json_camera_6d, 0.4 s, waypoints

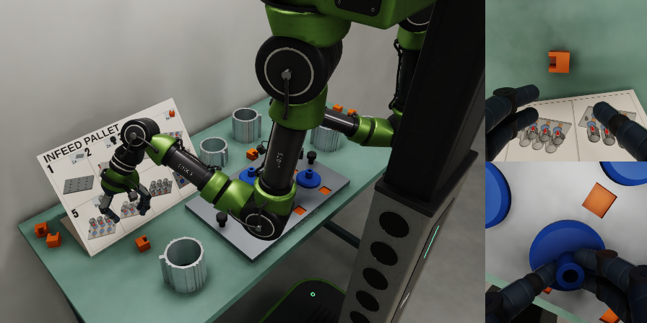R 122 65 1164, 0 78 62, 15 -62 77, 12, tips 0 -14 144, 12 16 146, -12 15 146. L -298 134 1023, 0 79 62, -85 32 -42, 49, tips 0 33 145, 12 -33 146, -12 -33 146. Base. Camera 864, 0 -78 -62
{"right": {"position": [0.122, 0.065, 1.164], "rotation": [-0.989, -0.096, 0.113, 0.148, -0.617, 0.773], "gripper": 0.012, "thumb": [0.000, -0.014, 0.144], "index": [0.012, 0.016, 0.146], "middle": [-0.012, 0.015, 0.146]}, "left": {"position": [-0.298, 0.134, 1.023], "rotation": [0.527, 0.525, -0.668, -0.850, 0.324, -0.415], "gripper": 0.049, "thumb": [0.000, 0.033, 0.145], "index": [0.012, -0.033, 0.146], "middle": [-0.012, -0.033, 0.146]}, "base": [0.000, 0.000, 0.000]}

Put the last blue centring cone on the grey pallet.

{"right": {"position": [0.124, 0.073, 1.169], "rotation": [-0.989, -0.093, 0.114, 0.147, -0.651, 0.745], "gripper": 0.001, "thumb": [0.000, -0.003, 0.140], "index": [0.012, 0.004, 0.141], "middle": [-0.012, 0.006, 0.142]}, "left": {"position": [-0.297, 0.134, 1.023], "rotation": [0.524, 0.528, -0.668, -0.852, 0.325, -0.412], "gripper": 0.049, "thumb": [0.000, 0.033, 0.145], "index": [0.012, -0.033, 0.146], "middle": [-0.012, -0.033, 0.146]}, "base": [0.000, 0.000, 0.000]}
